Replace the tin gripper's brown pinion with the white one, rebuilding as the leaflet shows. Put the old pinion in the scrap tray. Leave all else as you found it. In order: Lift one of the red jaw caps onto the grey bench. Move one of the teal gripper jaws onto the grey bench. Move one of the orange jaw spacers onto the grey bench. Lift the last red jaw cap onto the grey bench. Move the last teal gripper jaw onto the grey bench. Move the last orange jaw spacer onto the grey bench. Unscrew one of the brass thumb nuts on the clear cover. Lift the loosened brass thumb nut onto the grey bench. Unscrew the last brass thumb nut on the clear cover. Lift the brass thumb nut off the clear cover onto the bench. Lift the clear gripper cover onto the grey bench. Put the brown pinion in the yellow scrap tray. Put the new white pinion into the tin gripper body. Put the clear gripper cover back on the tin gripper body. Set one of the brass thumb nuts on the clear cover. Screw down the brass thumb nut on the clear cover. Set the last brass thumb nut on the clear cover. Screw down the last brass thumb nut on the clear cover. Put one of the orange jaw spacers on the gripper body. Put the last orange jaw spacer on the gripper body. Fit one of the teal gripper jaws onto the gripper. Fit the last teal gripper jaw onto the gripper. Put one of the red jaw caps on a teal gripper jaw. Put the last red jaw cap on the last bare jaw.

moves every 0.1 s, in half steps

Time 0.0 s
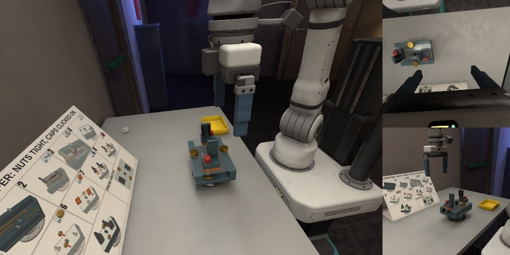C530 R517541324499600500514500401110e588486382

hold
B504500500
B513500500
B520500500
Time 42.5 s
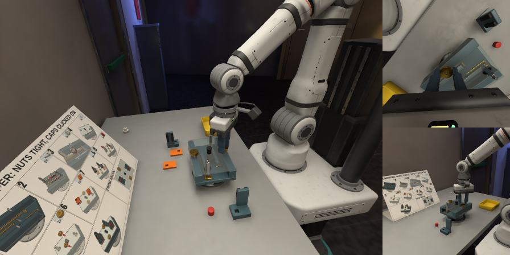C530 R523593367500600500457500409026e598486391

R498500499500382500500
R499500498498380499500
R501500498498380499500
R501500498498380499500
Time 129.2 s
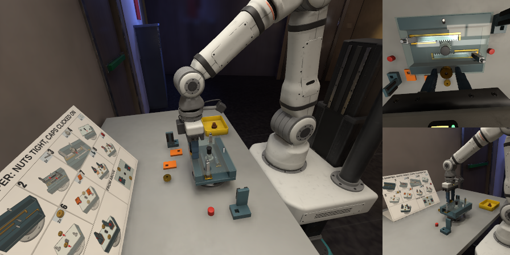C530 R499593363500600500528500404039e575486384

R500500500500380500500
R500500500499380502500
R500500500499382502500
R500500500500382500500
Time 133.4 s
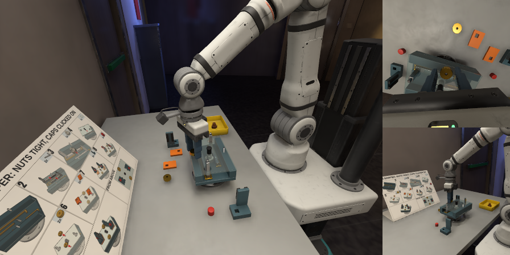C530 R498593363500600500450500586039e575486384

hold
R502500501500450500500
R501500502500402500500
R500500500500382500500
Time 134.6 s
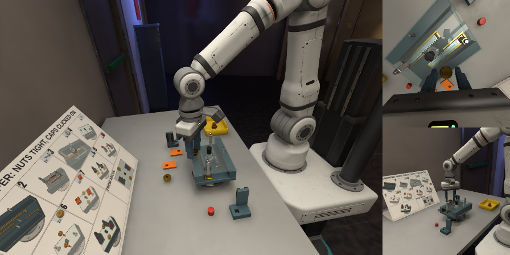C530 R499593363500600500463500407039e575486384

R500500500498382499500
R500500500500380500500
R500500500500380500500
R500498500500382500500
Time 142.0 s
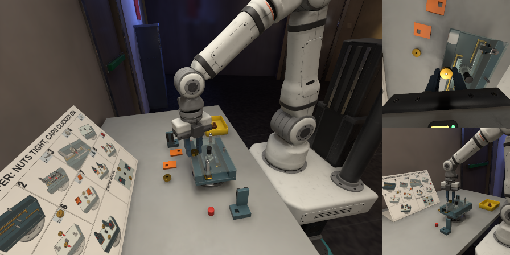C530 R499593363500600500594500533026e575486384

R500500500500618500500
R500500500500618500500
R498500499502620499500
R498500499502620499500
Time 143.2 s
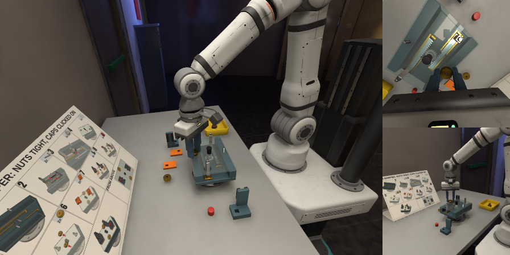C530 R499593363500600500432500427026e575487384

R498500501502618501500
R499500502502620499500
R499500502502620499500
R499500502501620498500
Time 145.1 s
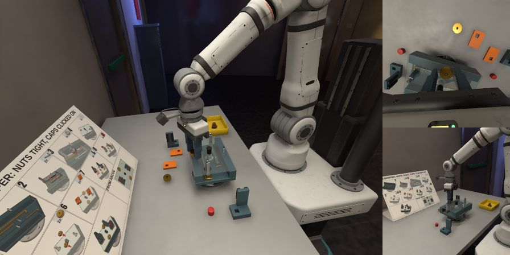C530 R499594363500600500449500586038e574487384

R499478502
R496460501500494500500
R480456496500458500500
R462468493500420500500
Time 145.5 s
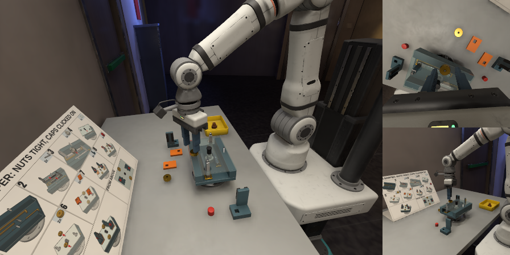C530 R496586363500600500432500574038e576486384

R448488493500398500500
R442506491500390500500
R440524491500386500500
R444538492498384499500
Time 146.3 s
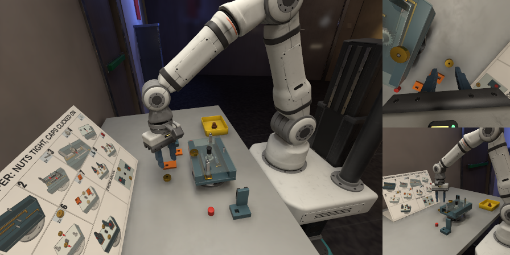C530 R476601360500600500435500424038e553492379

R484560497498386499500
R490554499498388499500
R498542501499392502500
R500528500499402502500
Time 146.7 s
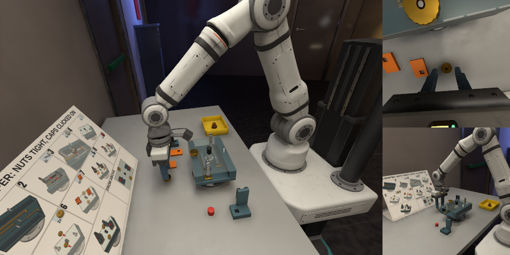C530 R474611360500600500511500401038e545496377

R501514498500440500500
R500504500500478500500
hold
hold
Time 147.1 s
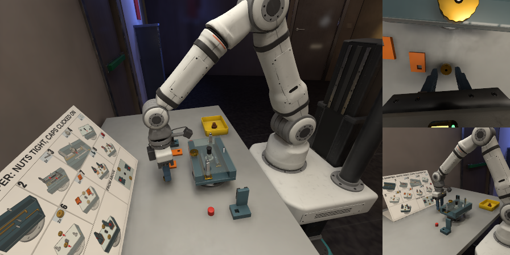C530 R474612360500600500529500404038e544496377

R500510500
R500520500
R500520500
R500516500
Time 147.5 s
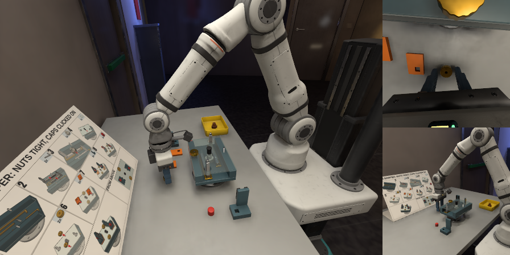C530 R474616360500600500529500404038e543497376

R500510500
hold
hold
R502498501500500500461
hold
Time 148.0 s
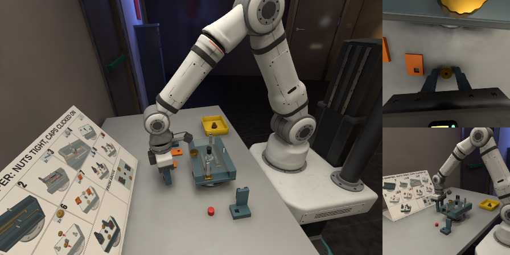C530 R474617360500600500529500404038e542498376

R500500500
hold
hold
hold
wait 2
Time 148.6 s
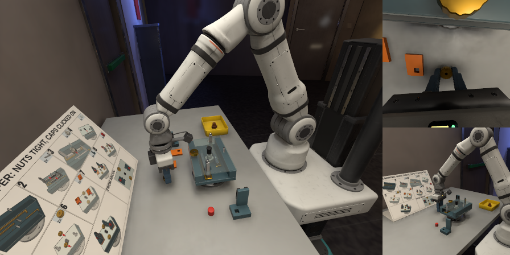C530 R474617360500600500529500404026e542498376

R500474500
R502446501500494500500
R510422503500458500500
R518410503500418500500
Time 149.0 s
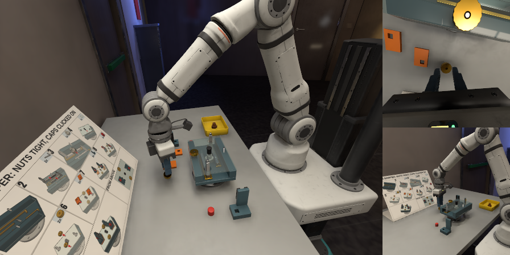C530 R475604360500600500548500412027e548494378

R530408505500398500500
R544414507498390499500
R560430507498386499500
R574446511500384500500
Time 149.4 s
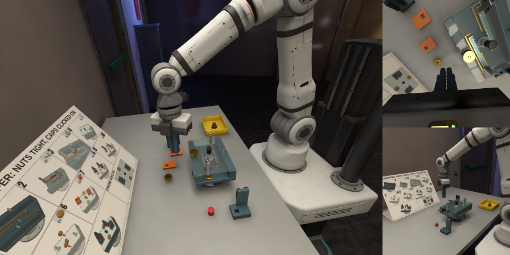C530 R486588362499600499597500476000e564489382

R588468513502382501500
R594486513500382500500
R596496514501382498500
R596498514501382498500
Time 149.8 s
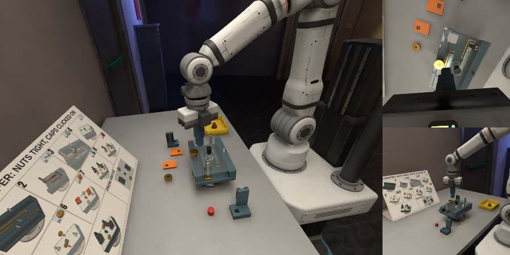C530 R506585364500600500581500559000e584486386

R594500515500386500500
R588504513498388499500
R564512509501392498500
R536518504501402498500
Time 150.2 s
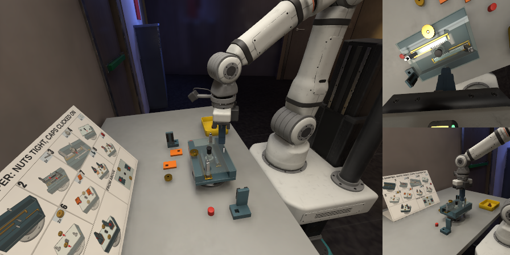C530 R522587366500600500512500599000e600486392

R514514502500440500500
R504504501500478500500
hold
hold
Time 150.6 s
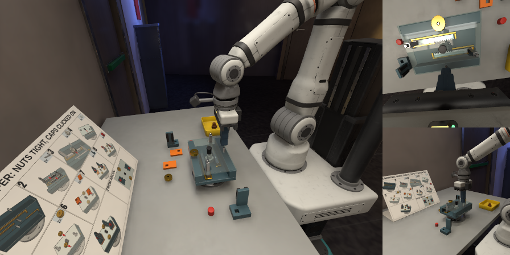C530 R523588366500600500494500600000e601487392

R500500500
hold
R488494499498500499539
R468484497
R444478492500502500500
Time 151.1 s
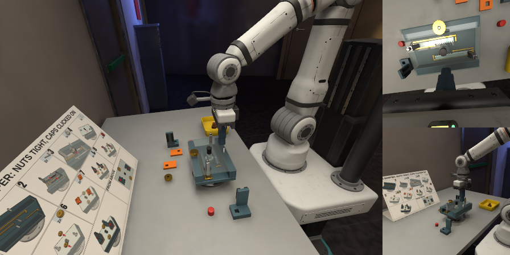C530 R520586366500600499494501600000e599486391

R420480489502506501500
R406488487500506500500
R404502486500506500500
R408520487500506500500
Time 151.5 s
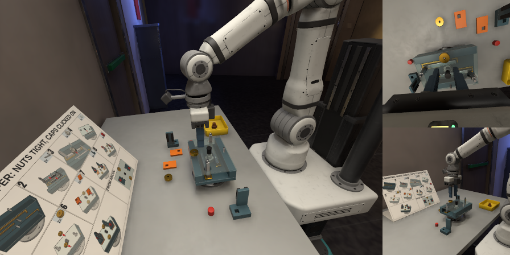C530 R502584364501600500498500600035e582486386

R412540489500506500500
R418556488499506502500
R426564491499508502500
R436572491
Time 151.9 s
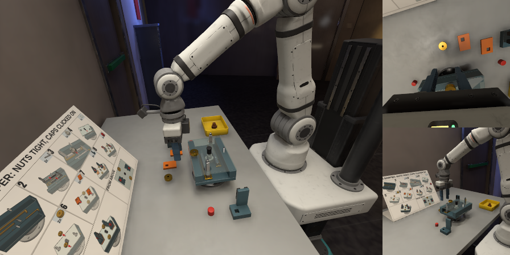C530 R484594362501600500503500600039e561489381

R446580492499506502500
R462574495
R480560498501504502500
R492538500
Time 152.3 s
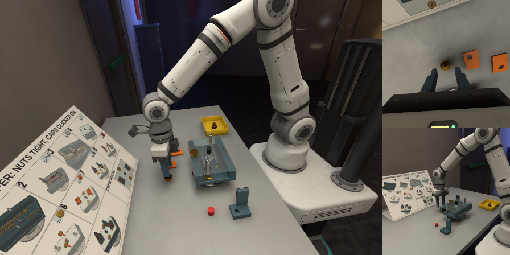C530 R475609361500600500507500600039e547495378

R498516499500500500500
hold
hold
hold
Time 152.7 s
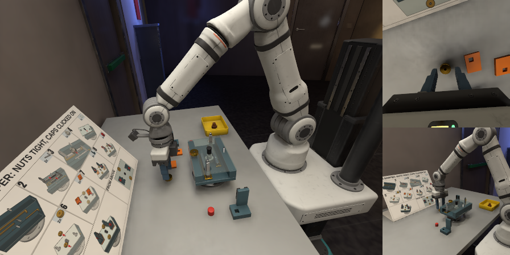C530 R474611361500600500507500600039e545496377

R501512498
R501524496
R501526496
R500520500
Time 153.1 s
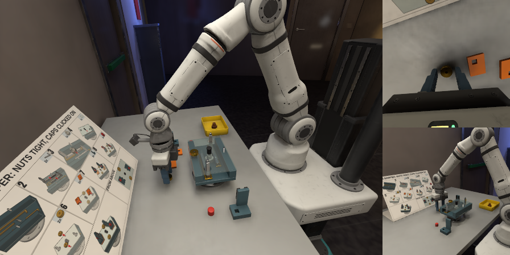C530 R475616360500600500507500600039e543497376

R500512500
hold
hold
R500498500500500500461
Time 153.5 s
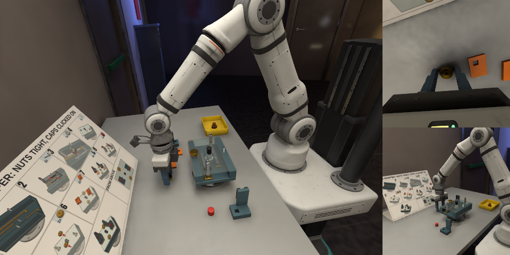C530 R475617360500600500507500600039e542497376

hold
hold
hold
hold
hold
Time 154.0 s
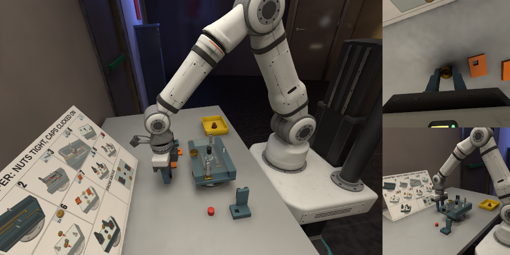C530 R474617360501600500507500600026e542497376

R502470501
R506438502
R516412503
R528402504500498500500
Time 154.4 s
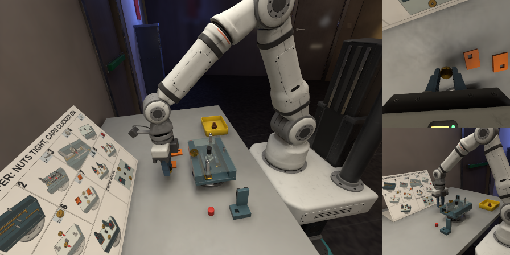C530 R476606360500600500507500600026e549494378

R544402507500496500500
R560410509500494500500
R576428512500492500500
R590446512501492498500
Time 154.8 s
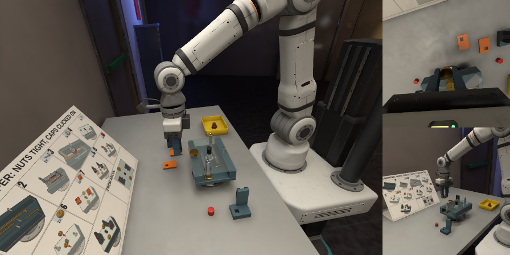C530 R488587362499600500502500600026e569487383

R602470513501492498500
R608490515501492498500
R608504517501494498500
R604514516501494498500
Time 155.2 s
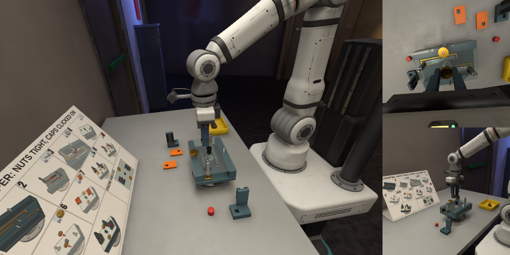C530 R511583365499600500497500600026e591486389

R580522511
R554524508499496498500
R524516503
R508506502500500500500
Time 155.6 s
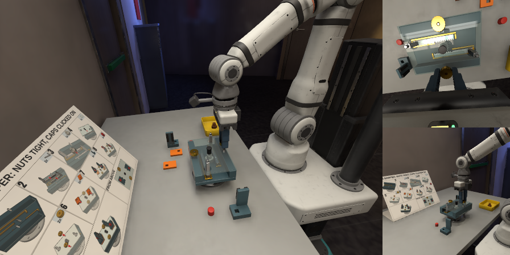C530 R523588366500600500494500600026e601487392

R500500500
hold
R500500500
R500510500
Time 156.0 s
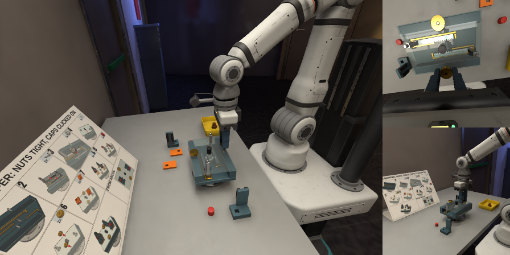C530 R523588366500600500495500600026e601487392

R500522500
R500526500
R500520500
R500510500
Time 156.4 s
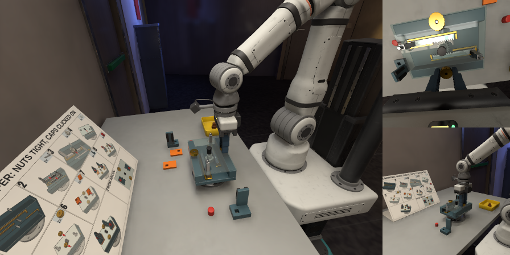C530 R523593366500600500495500600026e598486391

R500504500
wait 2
R500502500500548500500
R498502499500598500500
R498502499502618501500
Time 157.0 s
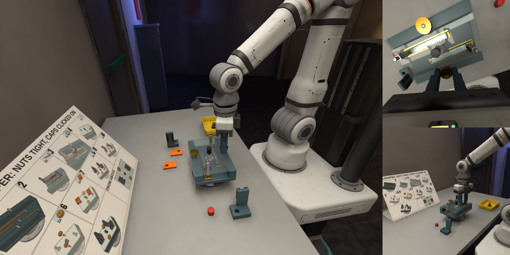C530 R523593366500600500529500596026e598486391

R498502499502620501500
R498502499500622500500
R498502499500622500500
R498502499502620501500
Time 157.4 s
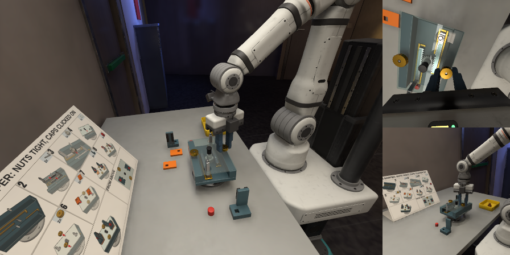C530 R523593367500600500592500538026e599486391

R498502499502620499500
R498502499501620498500
R498502499500620500500
R498502499500622500500
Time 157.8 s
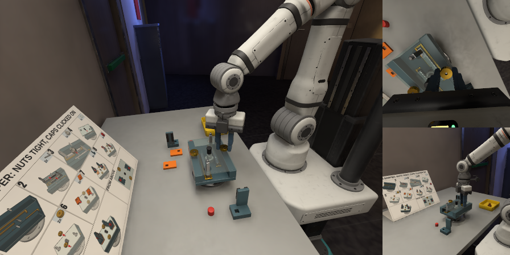C530 R523593367500600500588500453026e599486391

R498502499500622500500
R498502499500620500500
R498502499500620500500
R498502499500622500500
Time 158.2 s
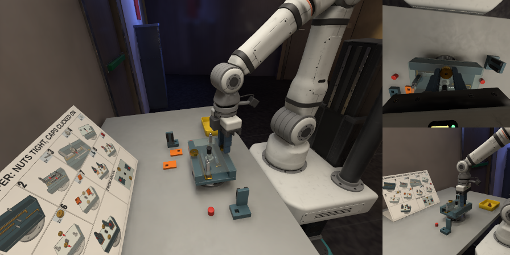C530 R524593366500600500520500402026e599486391

R498502499501622498500
R498500499501620498500
R498500499500620500500
R498500499502620501500
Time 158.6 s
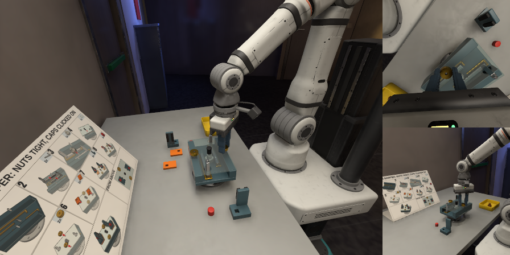C530 R524593366500600500436500423026e599486391

R498500499502620501500
R498500499502620501500
R498500499500620500500
R498500499500620500500
